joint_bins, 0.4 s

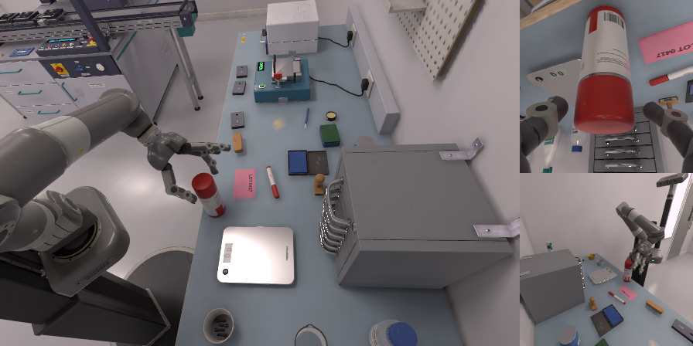R joints 88 42 110 141 -109 104 8, 418 -138 162, 22 -57 -80, 94 33 3, 83, tips 0 -55 176, 30 124 158, 0 52 178, -30 124 157. Torso joints 747. Camera 308 -607 765, 34 49 -80, 74 -67 -10

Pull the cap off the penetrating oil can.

117 133 113 117 139 131 138 139 128 128 128 128 128 128 128 128 128 128 128 128 128
